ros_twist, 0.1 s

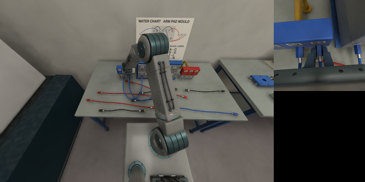R 648 218 906, 57 -1 -82, -2 -100 0, 17. Base. Head 0 55. Camera -7 150 1538, 57 0 -82, 0 -100 0

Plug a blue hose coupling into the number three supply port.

twist: {linear: {x: 0.000, y: 0.000, z: 0.000}, angular: {x: 0.00, y: 0.00, z: 0.00}}
gripper: {position: 0.000}
cmd_vel: {linear: {x: 0.000, y: 0.000}, angular: {z: 0.00}}
head: {pan: 0.00, tilt: 0.00}
